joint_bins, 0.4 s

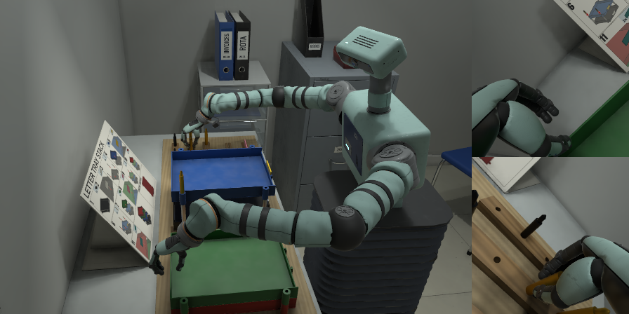R joints 54 60 -36 82 77 -71 44, 635 -344 63, 0 0 -100, 100 7 0, 8, tips 13 28 105, 18 48 105, 4 48 105. L joints 80 70 -69 75 91 -62 50, 662 370 131, 0 0 -100, -100 -6 0, 28, tips 13 -19 104, 18 -60 105, 4 -59 105. Torso joints 214. Base. Camera 564 1072 888, -7 -85 -53, -100 6 3

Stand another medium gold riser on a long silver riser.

128 128 128 128 128 128 128 0 129 133 126 127 124 127 129 126 127 128 128 128 128 128 128 128 89 128 128 128 128 128 128 128 128 128 128 128 128 128
